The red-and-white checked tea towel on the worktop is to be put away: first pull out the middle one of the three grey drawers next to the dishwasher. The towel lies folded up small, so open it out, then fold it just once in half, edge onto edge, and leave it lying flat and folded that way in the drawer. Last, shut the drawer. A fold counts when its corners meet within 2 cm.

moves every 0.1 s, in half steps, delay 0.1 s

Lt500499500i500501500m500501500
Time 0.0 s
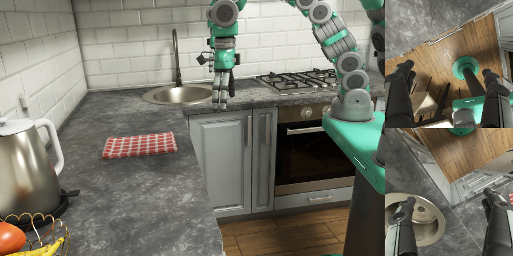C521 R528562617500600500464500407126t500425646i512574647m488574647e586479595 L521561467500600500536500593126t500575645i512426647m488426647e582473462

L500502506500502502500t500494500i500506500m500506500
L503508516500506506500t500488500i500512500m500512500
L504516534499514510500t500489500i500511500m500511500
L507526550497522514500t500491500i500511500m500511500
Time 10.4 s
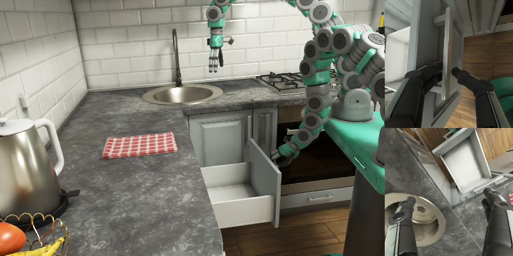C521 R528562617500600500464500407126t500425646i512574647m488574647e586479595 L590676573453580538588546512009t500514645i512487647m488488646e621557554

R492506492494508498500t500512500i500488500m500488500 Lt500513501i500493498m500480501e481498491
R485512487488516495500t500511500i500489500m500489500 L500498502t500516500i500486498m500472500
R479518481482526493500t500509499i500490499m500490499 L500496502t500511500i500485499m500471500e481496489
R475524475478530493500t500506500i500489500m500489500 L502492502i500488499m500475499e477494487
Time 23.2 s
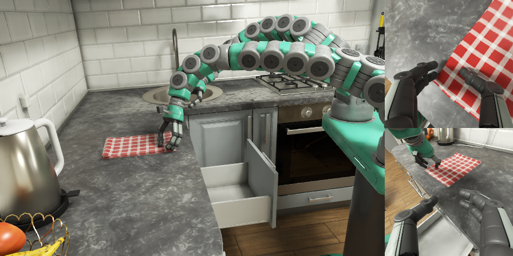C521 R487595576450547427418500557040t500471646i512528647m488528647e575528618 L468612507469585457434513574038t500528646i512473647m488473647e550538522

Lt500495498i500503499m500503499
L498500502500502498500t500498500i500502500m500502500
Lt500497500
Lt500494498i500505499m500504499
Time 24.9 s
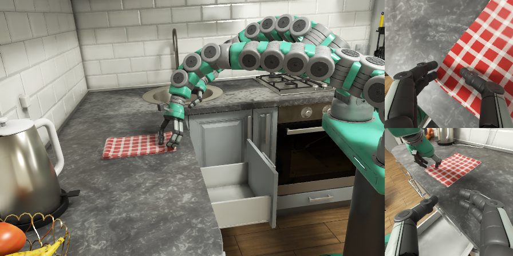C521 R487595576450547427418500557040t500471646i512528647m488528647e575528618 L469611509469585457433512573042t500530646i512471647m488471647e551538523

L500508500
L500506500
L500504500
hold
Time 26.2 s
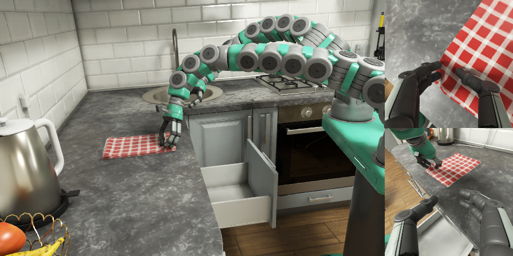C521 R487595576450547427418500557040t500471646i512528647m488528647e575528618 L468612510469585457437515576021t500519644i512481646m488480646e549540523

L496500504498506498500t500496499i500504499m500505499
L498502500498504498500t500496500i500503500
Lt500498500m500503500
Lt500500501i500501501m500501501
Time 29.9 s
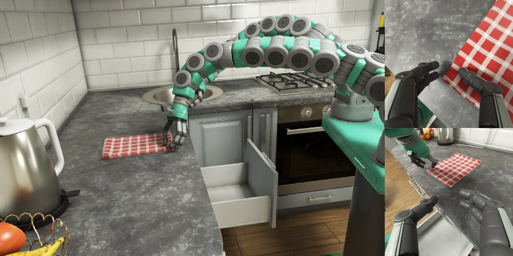C521 R487595576450547427418500557040t500471646i512528647m488528647e575528618 L473611506469585457433513573036t500526645i512474647m488473647e553535520

L502502500
L500496500
L496492500502502502500i500500499
L490490503504502504500
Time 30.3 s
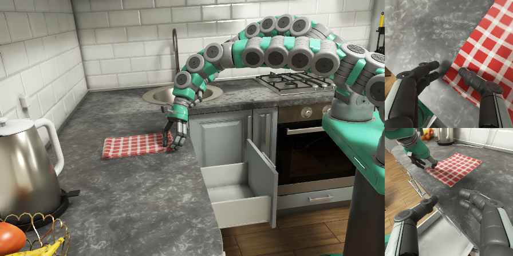C521 R487595576450547427418500557040t500471646i512528647m488528647e575528618 L473612506469585457434513574036t500527645i512474647m488474646e553535520

L488492505504500506500
L488496505504500506500
hold
hold
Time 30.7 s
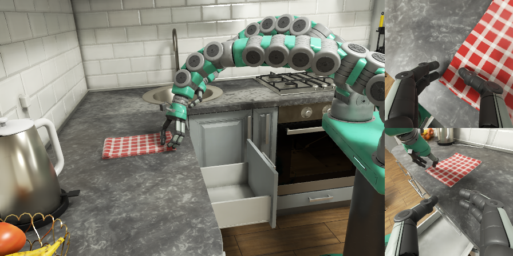C521 R487595576450547427418500557040t500471646i512528647m488528647e575528618 L471610507466585460434509575036t500527645i512474646m488474646e553534519

L498500500
hold
L500500500
hold
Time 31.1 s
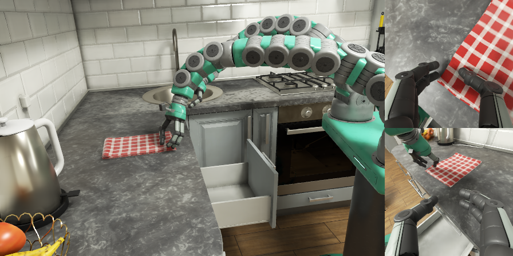C521 R487595576450547427418500557040t500471646i512528647m488528647e575528618 L470610507465585460434508575036t500527645i512474646m488474646e553534519

L498502500502500504500
L498506500504500506500
L496506502504500506500
L494504502
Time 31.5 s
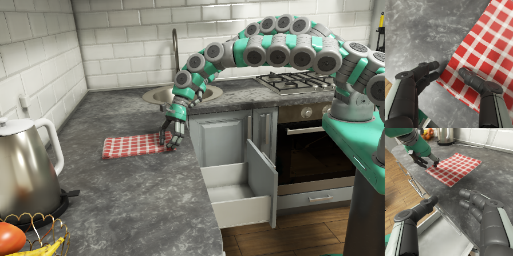C521 R487595576450547427418500557040t500471646i512528647m488528647e575528618 L470611507463585462434505575036t500527645i512474646m488474646e554534518

L492502506
L490500507
L490500507
L492500506
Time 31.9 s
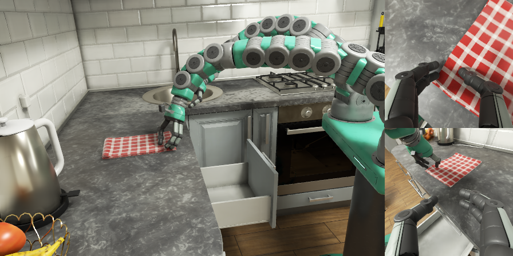C521 R487595576450547427418500557040t500471646i512528647m488528647e575528618 L468611508462584462434504575036t500527645i512474646m488474646e553535518

L492500506
L492500506
L494502504
L494500502
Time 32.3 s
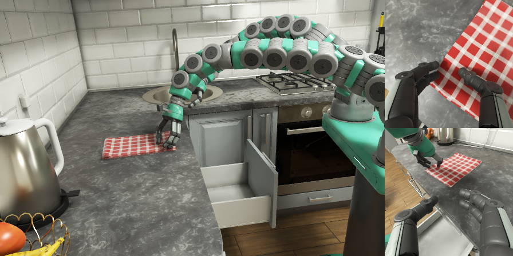C521 R487595576450547427418500557040t500471646i512528647m488528647e575528618 L466611510462585462434504575036t500527645i512474646m488474646e552537520

L496500502
hold
hold
hold
L504496496502498502500
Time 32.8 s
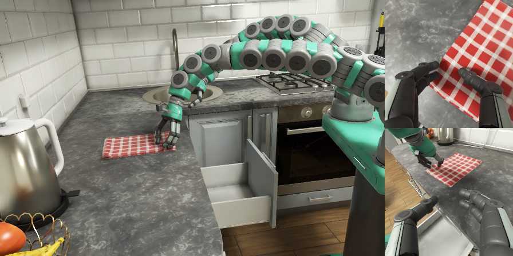C521 R487595576450547427418500557040t500471646i512528647m488528647e575528618 L466611510462585462434504575036t500527645i512474646m488474646e551537520

L510494493502498504500
L518496491
L523500491
L523500491e519486483
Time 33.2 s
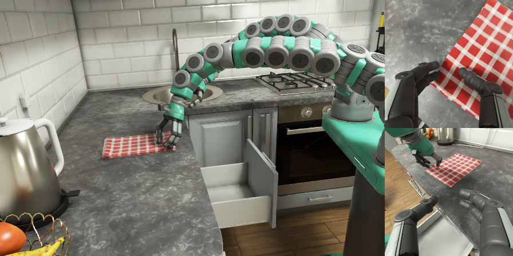C521 R487595576450547427418500557040t500471646i512528647m488528647e575528618 L469611508461584463433502574036t500527645i512474646m488474646e554533517

L522500493e519488485
L518506493e513496489
L512508497e508500494
L504508500e502504498
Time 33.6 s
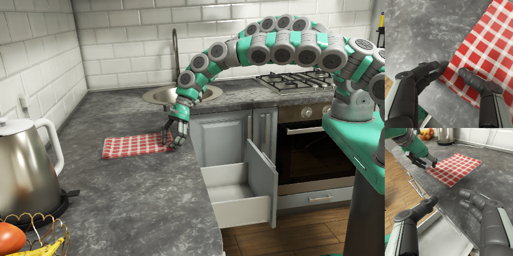C521 R487595576450547427418500557040t500471646i512528647m488528647e575528618 L472611507461584463433502574036t500527645i512474646m488474646e557532515

L498504504e498504502
L494502504e496506506
L494502504e496506506
L492500504e496504504
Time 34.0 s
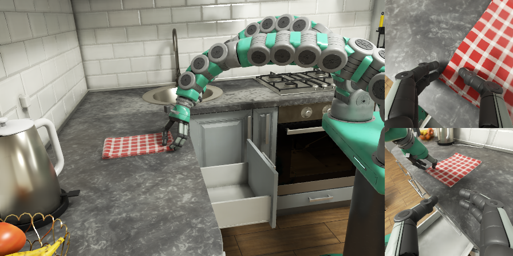C521 R487595576450547427418500557040t500471646i512528647m488528647e575528618 L472612508461584463433502574036t500527645i512474646m488474646e557533516

L492498504e496504504
L494498504e498504504
L494496506500502500500e498502504
L494496506
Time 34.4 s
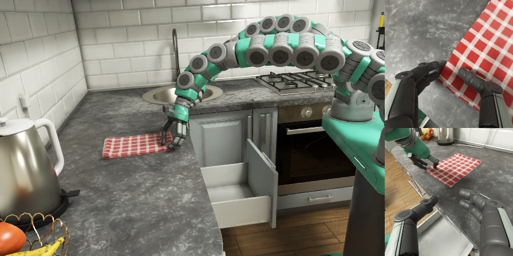C521 R487595576450547427418500557040t500471646i512528647m488528647e575528618 L471612508461584463433502574036t500527645i512474646m488474646e556534517

L492496504
L492498504
L494498502
L498498502
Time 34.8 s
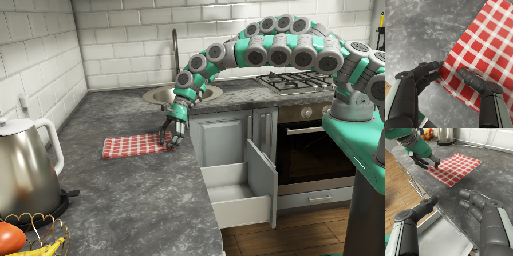C521 R487595576450547427418500557040t500471646i512528647m488528647e575528618 L470611510461584463434502575036t500527645i512474646m488474646e555534519

hold
hold
hold
L496500500
L494500502
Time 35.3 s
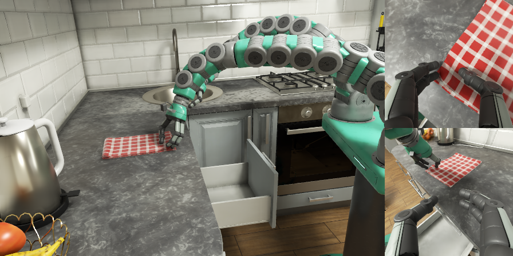C521 R487595576450547427418500557040t500471646i512528647m488528647e575528618 L469611510461584463434502575036t500527645i512474646m488474646e555534519

L492502502
L492500504
L492500504
L494500504
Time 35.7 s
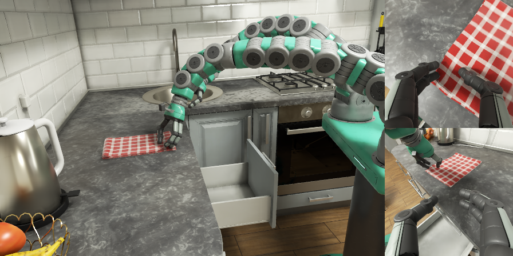C521 R487595576450547427418500557040t500471646i512528647m488528647e575528618 L468611511461584463434502575036t500527645i512474646m488474646e554535520

hold
L500502500
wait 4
L498502500
L498502502
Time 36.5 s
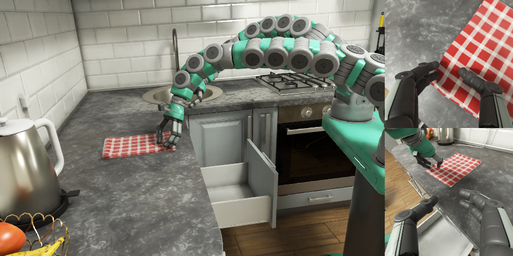C521 R487595576450547427418500557040t500471646i512528647m488528647e575528618 L467611511461584463434502575036t500527645i512474646m488474646e553536520

L496500502
L494500504
L494500504
L496500504
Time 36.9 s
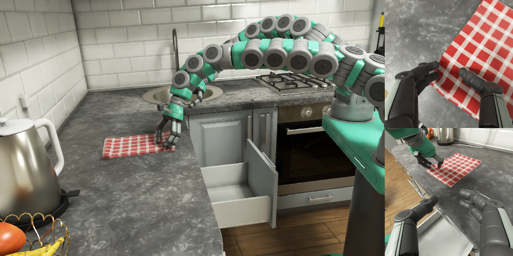C521 R487595576450547427418500557040t500471646i512528647m488528647e575528618 L466611511461584463434502575036t500527645i512474646m488474646e552537521

hold
hold
hold
hold
L502500498
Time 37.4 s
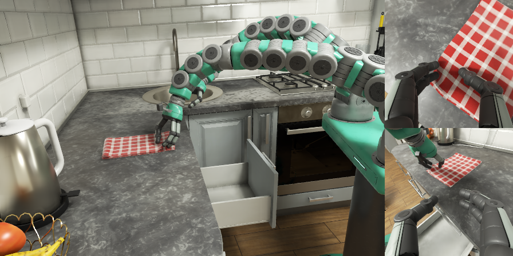C521 R487595576450547427418500557040t500471646i512528647m488528647e575528618 L466611512461584463434502575036t500527645i512474646m488473646e552537521

L504502496
L506502496
L508500494
L510500493
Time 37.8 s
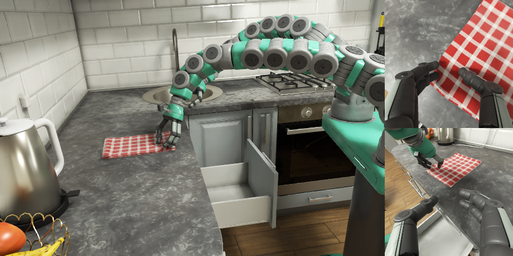C521 R487595576450547427418500557040t500471646i512528647m488528647e575528618 L467612511461584463434502575036t500527645i512474646m488474646e553537521

L510502493
L508500494
L506500494
L504498498
